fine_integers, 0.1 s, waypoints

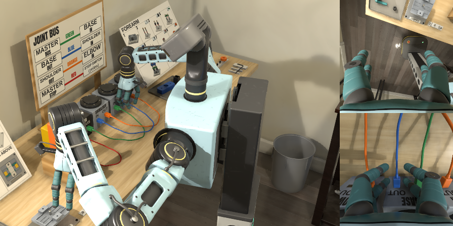R 435 -501 51, 0 0 -100, 28 96 0, 29, tips 18 -23 131, 19 23 131, -19 22 131, -19 -22 131. L 303 329 312, 0 0 -100, 0 -100 0, 112, tips 19 66 131, 19 -66 131, -19 -66 131, -19 66 131. Base. Camera -185 1251 1221, 20 -81 -55, -97 -25 2
43522,-50117,5077,4374,31089,12,2943,1843,-2267,13132,1857,2296,13072,-1857,2230,13109,-1857,-2239,13094,30300,32859,31235,-31403,1,14,11170,1855,6610,13104,1857,-6610,13103,-1857,-6609,13103,-1857,6613,13102,0,0,0

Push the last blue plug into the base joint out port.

43328,-50167,5277,4545,31094,11,2842,1843,-2247,13155,1857,2352,13092,-1857,2209,13082,-1857,-2310,13118,30334,32828,31251,-31408,2,-6,11170,1855,6611,13104,1857,-6610,13103,-1857,-6609,13103,-1857,6615,13101,50,-6,0
